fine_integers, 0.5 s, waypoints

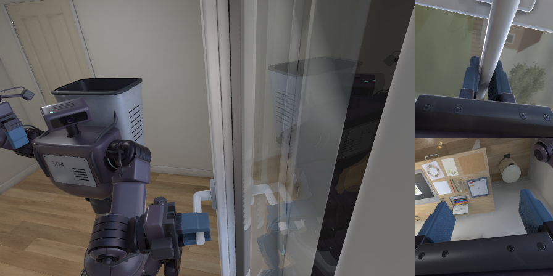R 316 50 1517, 0 0 -100, 0 100 0, 94. L 411 617 1418, -34 94 -2, -1 2 100, 17. Camera 710 730 1781, -84 -25 -47, -25 97 -7
31561,4950,151739,-1,-31403,15,9400,41113,61722,141800,3577,-20575,-20154,1661

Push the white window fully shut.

31450,4798,151682,-4,-31408,-4,9400,38748,68958,142186,1299,-21567,-21617,0
